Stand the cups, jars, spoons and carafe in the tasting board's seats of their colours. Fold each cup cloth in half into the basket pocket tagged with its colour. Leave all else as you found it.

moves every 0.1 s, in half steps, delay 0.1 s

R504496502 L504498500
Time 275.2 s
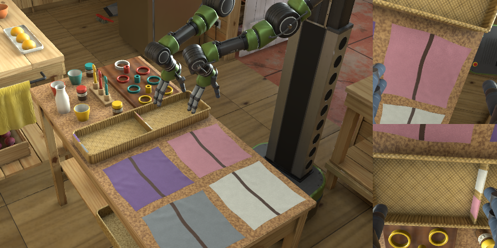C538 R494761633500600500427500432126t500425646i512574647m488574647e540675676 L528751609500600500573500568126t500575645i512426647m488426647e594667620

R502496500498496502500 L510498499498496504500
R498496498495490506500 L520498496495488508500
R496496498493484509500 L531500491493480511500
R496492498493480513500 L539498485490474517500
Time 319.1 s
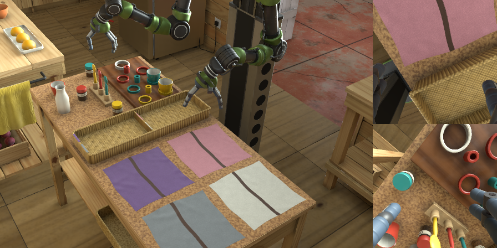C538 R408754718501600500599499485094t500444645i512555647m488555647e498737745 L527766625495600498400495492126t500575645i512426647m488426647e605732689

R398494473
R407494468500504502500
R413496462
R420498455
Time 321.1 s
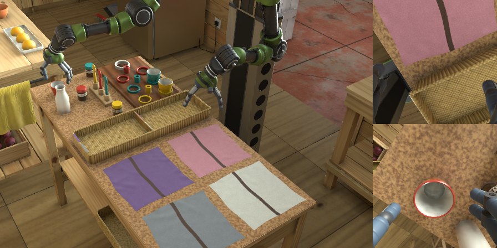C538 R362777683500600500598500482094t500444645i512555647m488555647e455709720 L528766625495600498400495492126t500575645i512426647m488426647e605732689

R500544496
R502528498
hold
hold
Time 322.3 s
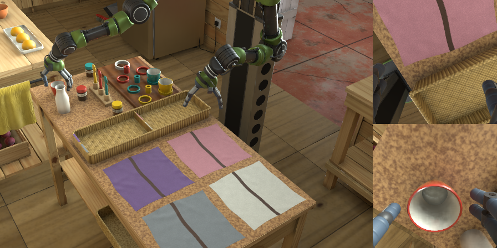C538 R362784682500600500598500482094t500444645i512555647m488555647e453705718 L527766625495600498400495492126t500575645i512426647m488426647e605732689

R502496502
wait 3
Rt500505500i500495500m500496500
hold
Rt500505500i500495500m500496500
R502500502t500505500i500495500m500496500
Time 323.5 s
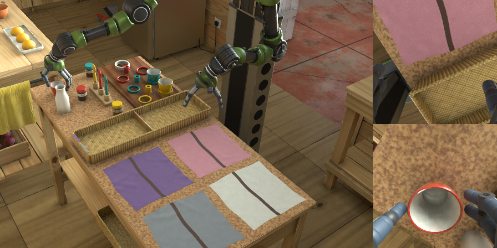C538 R362784682500600500598500482075t500454645i512545646m488547647e453705719 L527766625495600498400495492126t500575645i512426647m488426647e605732689

R504496500t500505500i500495500m500495500
Rt500505500i500495500m500495500
Rt500505500i500495500m500495500
Rt500505500i500495500m500495500
Rt500501500i500495500m500495500
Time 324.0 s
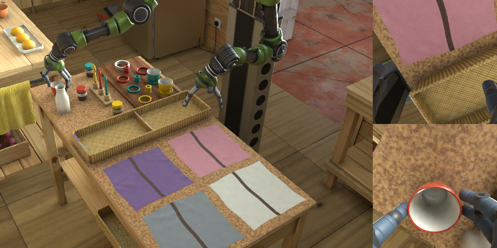C538 R362784682500600500598500482063t500460645i512539647m488541647e453705719 L528766625495600498400495492126t500575645i512426647m488426647e605732689

Rt500499500i500495500m500495500
Ri500499500m500495500
R502496502i500501500m500495500
R502484502t500501500i500499500m500499500
R502468502t500506499i500496499m500497499
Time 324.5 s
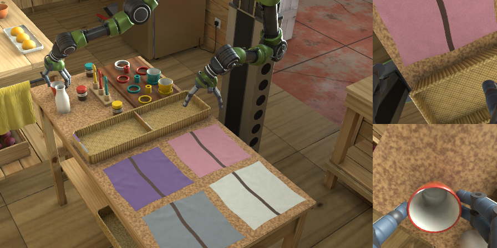C538 R362784682500600500598500482060t500459646i512537647m488536647e453705719 L528766625495600498400495492126t500575645i512426647m488426647e605732689

R504452502t500511499i500492499m500494499
R504440502t500513498i500491498m500492498
R506436505i500491499
R506436505i500490499m500490498
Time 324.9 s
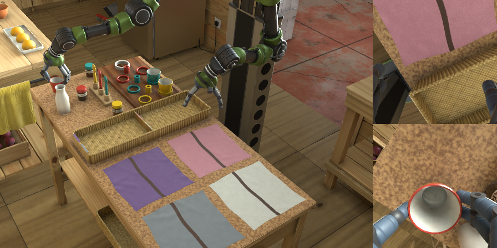C538 R362777682499600500598501482056t500462645i512535646m488536647e455708720 L527766625495600498400495492126t500575645i512426647m488426647e605732689

R509440513m500490499
R514444521
R525444538
R533444553
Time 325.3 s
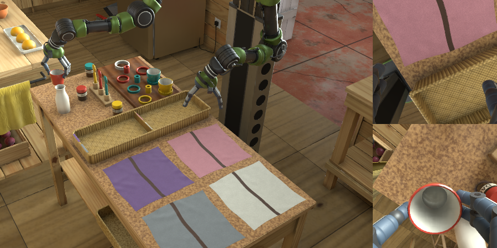C538 R363768684499600500598501482056t500462645i512535646m488536647e457711721 L527766625495600498400495492126t500575645i512426647m488426647e605732689

R544446566
R550448575
R555454581
R559460584
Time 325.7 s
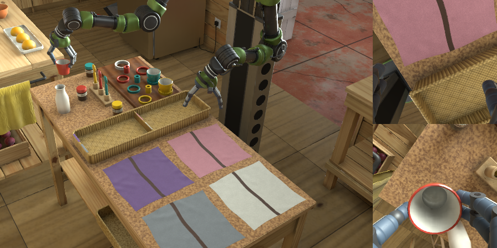C538 R370759695499600500598501482056t500462645i512535646m488536647e464719727 L528766625495600498400495492126t500575645i512426647m488426647e605732689

R563470580
R568480572
R573490563
R577494557
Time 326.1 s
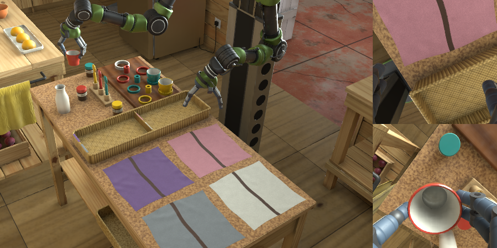C538 R380755707499600500598501482056t500462645i512535646m488536647e472726734 L527766625495600498400495492126t500575645i512426647m488426647e605732689

R582498552
R586500548
R594502545
R601500543
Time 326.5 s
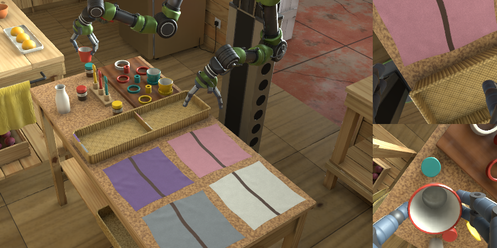C538 R393755715499600500598501482056t500462645i512535646m488536647e483732740 L527766625495600498400495492126t500575645i512426647m488426647e605732689

R605500542
R607502540
R607504538
R607504536
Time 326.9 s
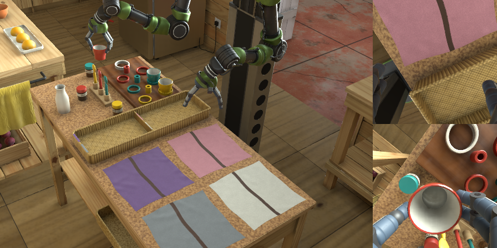C538 R409755721499600500598501482056t500462645i512535646m488536647e498737745 L528766625495600498400495492126t500575645i512426647m488426647e605732689

R603504533
R600504531
R596506529
R592506524
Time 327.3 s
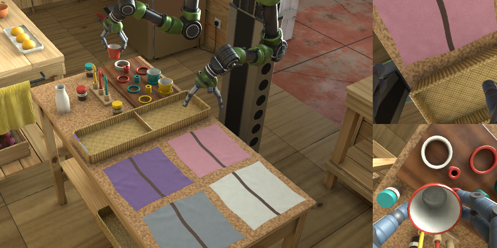C538 R425756726499600500598501482056t500462645i512535646m488536647e513739751 L528766625495600498400495492126t500575645i512426647m488426647e605732689

R587510520
R585514518
R581522513
R579526511
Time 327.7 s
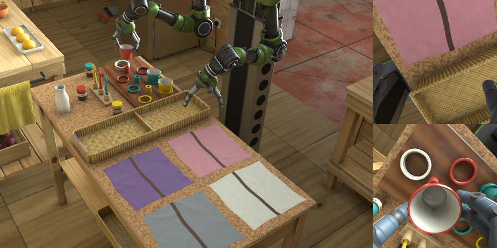C538 R439758729499600500598501482056t500462645i512535646m488536647e527739757 L528766625495600498400495492126t500575645i512426647m488426647e605732689

R576532507
R570534506
R558534503
R546534504
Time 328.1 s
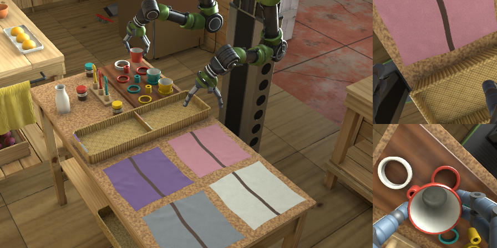C538 R451763730499600500598501482056t500462645i512535646m488536647e539736765 L528766625495600498400495492126t500575645i512426647m488426647e605732689

R532534503
R520536502
R512534503
R508534503
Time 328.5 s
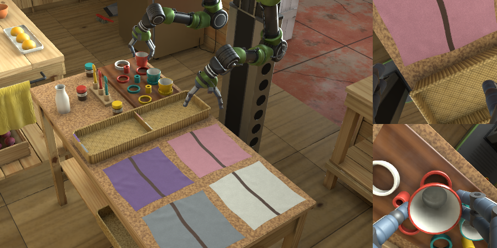C538 R456769730499600500598501482056t500462645i512535646m488536647e545733770 L528766625495600498400495492126t500575645i512426647m488426647e605732689

R506530503
R506526503
hold
R502508500
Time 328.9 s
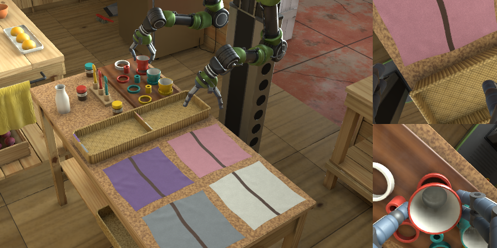C538 R457774730500600500598500482056t500462645i512535646m488536647e547732771 L528766625495600498400495492126t500575645i512426647m488426647e605732689

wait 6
R500500500
hold
hold
R498502500506500497500
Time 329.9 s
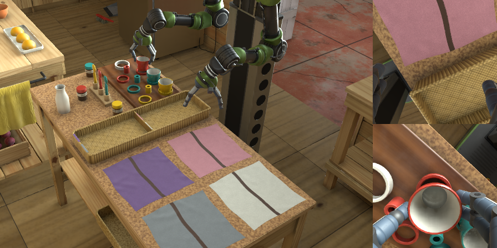C538 R457775730500600500598500482056t500462645i512535646m488536647e547732772 L528766625495600498400495492126t500575645i512426647m488426647e605732689

R496504500510500495500
R494504499515500493500
R496506500515500493500
R496508500
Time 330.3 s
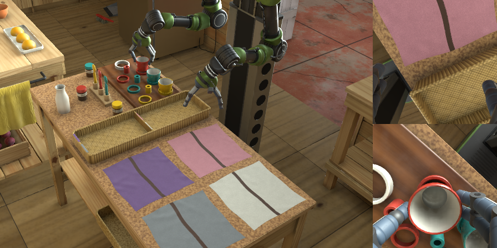C538 R456776730502600505598499482056t500462645i512535646m488536647e544733771 L528766625495600498400495492126t500575645i512426647m488426647e605732689

R498512500
R500514500
R500516500
R500514500
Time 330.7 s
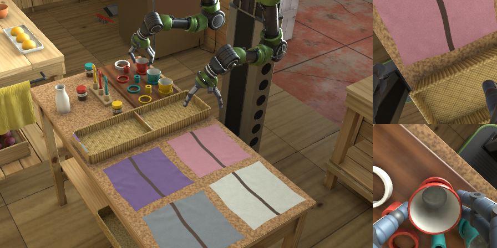C538 R456778730504600509598498482056t500462645i512535646m488536647e542734770 L528766625495600498400495492126t500575645i512426647m488426647e605732689

R500514500
hold
hold
hold
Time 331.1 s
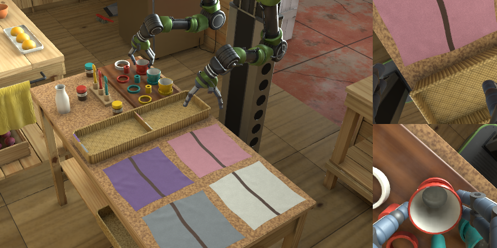C538 R456780730504600509598498482056t500462645i512535647m488536647e542734770 L528766625495600498400495492126t500575645i512426647m488426647e605732689

R500502502t500508499i500492499m500492499
Rt500503500i500497500m500497500
Rt500499500i500501500m500501500
Rt500498500i500502500m500502500
Rt500497500i500503500m500503500
R500500500t500496500i500504500m500504500
Rt500488500i500512500m500512500
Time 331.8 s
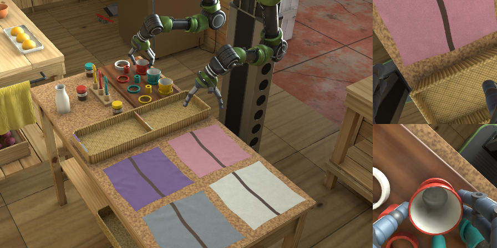C538 R456780731504600509598498482060t500460645i512538647m488539647e542734770 L528766625495600498400495492126t500575645i512426647m488426647e605732689

Rt500489500i500513500m500512500
Ri500510500m500509500
hold
hold
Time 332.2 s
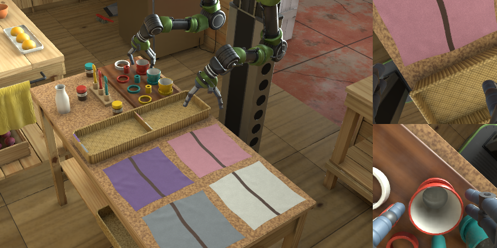C538 R456780730504600509598498482083t500449645i512550647m488550647e542734770 L528766625495600498400495492126t500575645i512426647m488426647e605732689

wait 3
R500482500
R500464500
R500448500
R500444500i500499500m500499500
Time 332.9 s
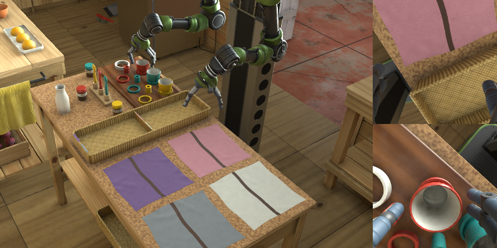C538 R456778730504600509598498482085t500449645i512551647m488551647e542734770 L528766625495600498400495492126t500575645i512426647m488426647e605732689

R494446499
R484454501498502502500t500501501i500498500m500498500
R468462501496504502500t500505501i500498500
R452466500494506503500t500503500i500497500m500498500
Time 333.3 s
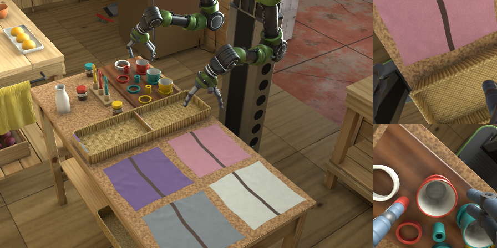C538 R455769730503600508598498482085t500449645i512550647m488550647e540735768 L528766625495600498400495492126t500575645i512426647m488426647e605732689

R436470498494508503500t500503500i500498500
R424474499493510505500t500506500i500495500m500495500
R414478498491510505500t500501500i500499500m500500499
R410478500491512505500t500505500i500496500m500497500
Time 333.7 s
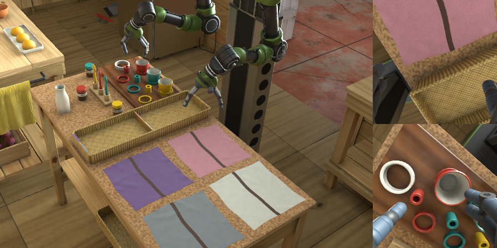C538 R446764730502600505598499478077t500453646i512547647m488548647e534737762 L528766625495600498400495492126t500575645i512426647m488426647e605732689

R410482498494512503500t500498500i500499500m500499500
R412488496496512504500
R412494492498510502500
R410500492498510502500t500499500
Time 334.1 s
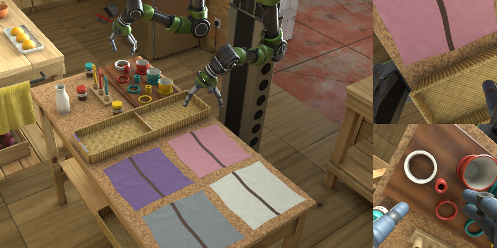C538 R431762730500600501596500472074t500454646i512545647m488546647e522739755 L528766625495600498400495492126t500575645i512426647m488426647e605732689

R407506490500512502500
R403512489500512502500
R401516485500512502500
R401520485500512500500
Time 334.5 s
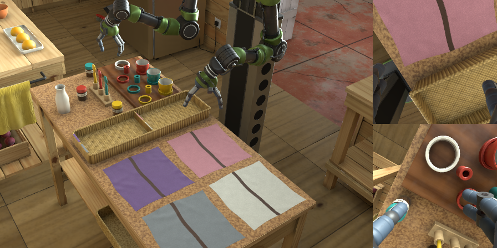C538 R416763729500600500594500466075t500453646i512545647m488546647e508739750 L528766625495600498400495492126t500575645i512426647m488426647e605732689

R405522483500512500500
R413524484500512502500
R431526488
R447528491500506502500
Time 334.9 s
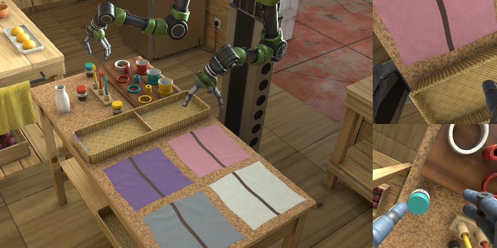C538 R401766726500600500592500460075t500453646i512545647m488546647e495736745 L527766625495600498400495492126t500575645i512426647m488426647e605732689

R466534493
R478540496
R488546497
R490550499
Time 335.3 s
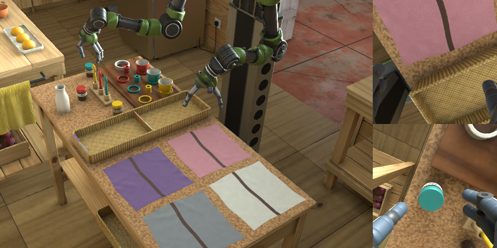C538 R393772725500600500591500457075t500453646i512545647m488546647e489735744 L527766625495600498400495492126t500575645i512426647m488426647e605732689

R492550499
R494544499
R496528500
hold
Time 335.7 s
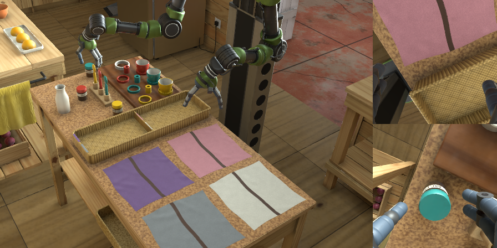C538 R392780725500600500591500457075t500453646i512545647m488546647e489735744 L528766625495600498400495492126t500575645i512426647m488426647e605732689

hold
hold
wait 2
R502500498t500503500i500496500m500496500
R502502496t500504500i500495500m500495500
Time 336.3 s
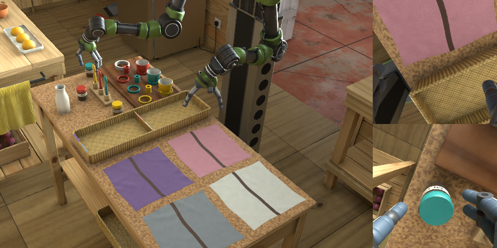C538 R391782725500600500591500457075t500453646i512545647m488546647e489735744 L528766625495600498400495492126t500575645i512426647m488426647e605732689

Rt500504500
Rt500505500i500495500m500495500
Rt500505500i500495500m500495500
Rt500505500i500495500m500495500
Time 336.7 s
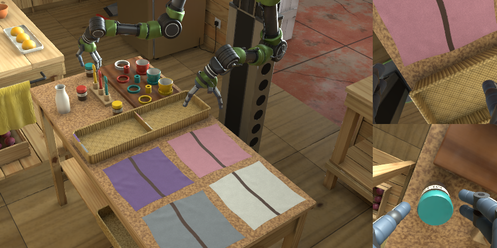C538 R391782724500600500590500457064t500459646i512539647m488540647e489735744 L527766625495600498400495492126t500575645i512426647m488426647e605732689

Rt500505500i500495500m500495500
Rt500505500i500495500m500495500
Rt500505500i500495500m500495500
Rt500505500i500495500m500495500
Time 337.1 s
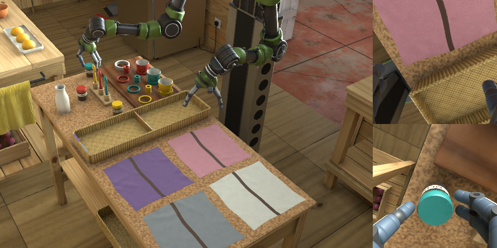C538 R391782724500600500591500457052t500464646i512534647m488534647e489735744 L527766625495600498400495492126t500575645i512426647m488426647e605732689

Rt500506500i500495500m500495500
Rt500506500i500495500m500495500
Rt500506500i500494500m500495500
Rt500506500i500494500m500494500
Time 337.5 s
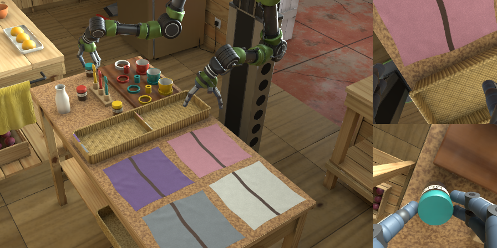C538 R391782724500600500591500457041t500471646i512528647m488529647e489735744 L527766625495600498400495492126t500575645i512426647m488426647e605732689

Rt500500499i500499500m500494500
Rt500504499i500497499m500498499
Rt500509497i500494498m500496498
Rt500514496i500491497m500493497
Rm500492498
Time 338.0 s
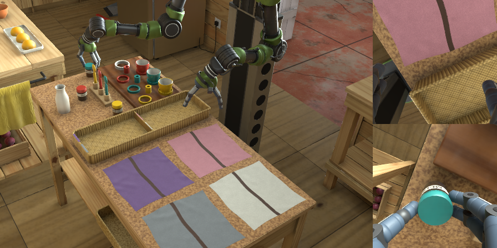C538 R391782724500600500591500457038t500472646i512527647m488527647e489735744 L528766625495600498400495492126t500575645i512426647m488426647e605732689

R502496500
R502484500t500511497i500490498m500491498
R504468500
R506452503
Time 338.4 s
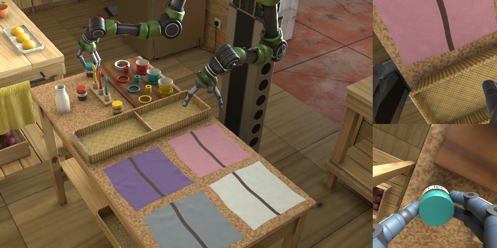C538 R391782724500600500591500457037t500473645i512527647m488527646e489735744 L527766625495600498400495492126t500575645i512426647m488426647e605732689

R508442503
R510442503
R512446503
R520454500500498500500
